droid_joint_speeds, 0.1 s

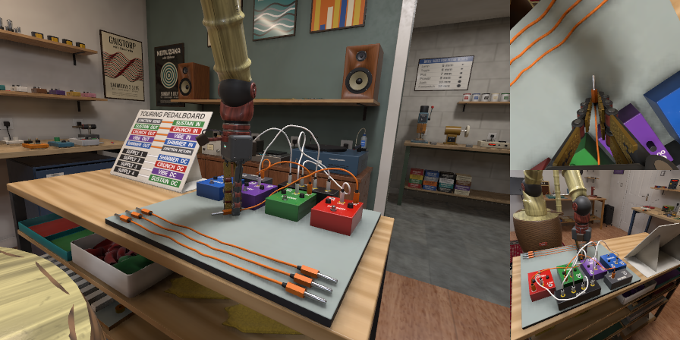R joints -17 42 -1 106 0 33 49, 596 177 33, 0 0 -100, 54 84 0, 12. Torso joints 253. Camera 120 -207 253, 81 55 -20, 57 -82 4

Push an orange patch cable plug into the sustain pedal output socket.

[-0.02, -0.22, -0.04, 0.07, -0.07, 0.15, 0.07, 1.00, 0.001]
